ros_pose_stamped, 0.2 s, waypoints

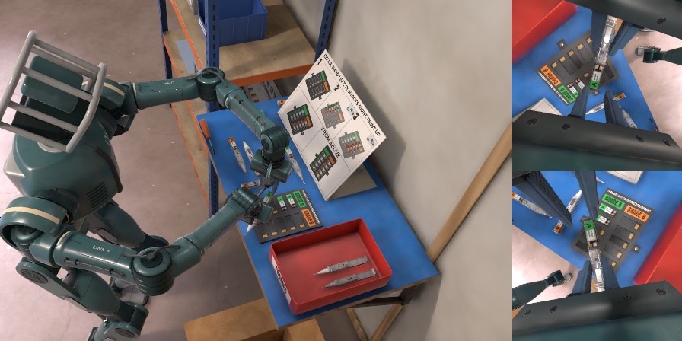R 540 73 107, 13 46 -88, 96 -28 0, 19. L 557 151 139, -1 0 -100, -97 25 0, 27. Base. Camera 614 -767 1378, -7 61 -79, 98 18 6
right_pose: {position: {x: 0.5402, y: 0.0734, z: 0.1073}, orientation: {x: -0.775, y: -0.582, z: -0.199, w: 0.149}}
right_gripper: {position: 0.0190}
left_pose: {position: {x: 0.5565, y: 0.1512, z: 0.1391}, orientation: {x: 0.611, y: -0.792, z: 0.000, w: 0.003}}
left_gripper: {position: 0.0275}
base: {forward: 0.0000, left: 0.0000, turn_left: 0.000}

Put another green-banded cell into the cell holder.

right_pose: {position: {x: 0.5452, y: 0.0894, z: 0.1070}, orientation: {x: -0.769, y: -0.588, z: -0.199, w: 0.154}}
right_gripper: {position: 0.0005}
left_pose: {position: {x: 0.5631, y: 0.1535, z: 0.1338}, orientation: {x: 0.611, y: -0.792, z: 0.001, w: 0.002}}
base: {forward: 0.0000, left: 0.0002, turn_left: 0.000}
